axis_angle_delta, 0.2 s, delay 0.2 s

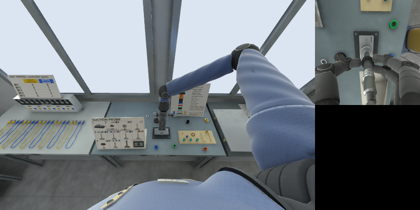R 599 -128 147, -4 3 -100, -97 22 4, 25, tips 0 -26 159, 15 21 160, -15 22 160. Base. Head -9 48. Camera 136 -18 946, 66 -10 -75, -16 -99 0

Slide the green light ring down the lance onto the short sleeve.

position: 0.0 0.0 6.7; rotation: -0.11 0.06 -0.99 0.1; gripper: 3.5; thumb: 0.0 -0.3 0.0; index: 0.0 0.7 0.0; middle: 0.0 0.6 0.0
base: 0.0 0.0 0.0
